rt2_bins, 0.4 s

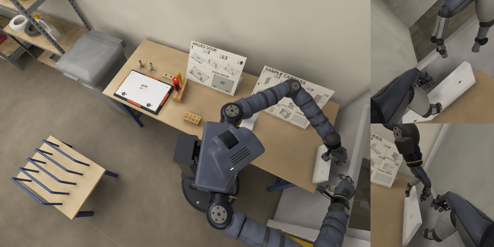R 640 36 176, 9 40 -91, 63 69 37, 57, tips 15 11 124, 21 83 125, 4 83 125, -13 83 122, -28 86 109. L 653 163 135, 0 0 -100, -94 35 0, 49, tips 15 -15 124, 21 -79 125, 4 -79 126, -13 -80 122, -28 -81 109. Base. Camera 17 -202 1282, -18 37 -91, 98 19 -11

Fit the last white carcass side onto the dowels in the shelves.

0 128 128 128 128 128 128 105 128 128 128 128 128 128 128 128 128 128 128 128 128 128 128 128 129 97 128 128 126 123 128 128 128 128 128 128 128 128 128 128 128 128 128 128 128 128 128 128
